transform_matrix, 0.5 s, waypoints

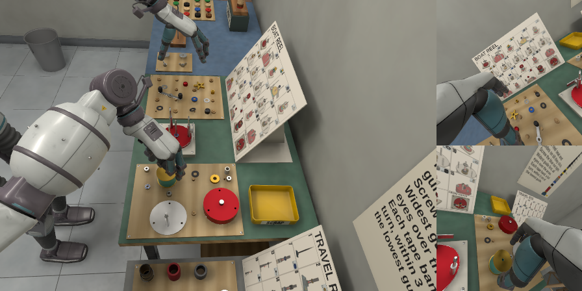R 579 -161 78, 0 -1 -100, 77 -64 1, 53, tips 21 8 153, 21 108 154, 8 55 93. L 627 226 168, 0 0 -100, -100 0 0, 119, tips 21 14 152, 30 -130 154, 6 -130 154. Base. Camera 643 -603 728, 11 62 -78, 99 -7 8
right matrix: 0.644 0.765 0.001 0.579 0.765 -0.644 -0.008 -0.161 -0.005 0.006 -1.000 0.078; gripper: 0.053; thumb: 0.021 0.008 0.153; index: 0.021 0.108 0.154; middle: 0.008 0.055 0.093
left matrix: 0.001 -1.000 0.000 0.627 -1.000 -0.001 0.000 0.226 0.000 0.000 -1.000 0.168; gripper: 0.119; thumb: 0.021 0.014 0.152; index: 0.030 -0.130 0.154; middle: 0.006 -0.130 0.154
base: 0.000 0.000 0.000

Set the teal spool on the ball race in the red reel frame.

right matrix: 0.650 0.760 0.001 0.581 0.760 -0.650 -0.009 -0.162 -0.006 0.006 -1.000 0.039
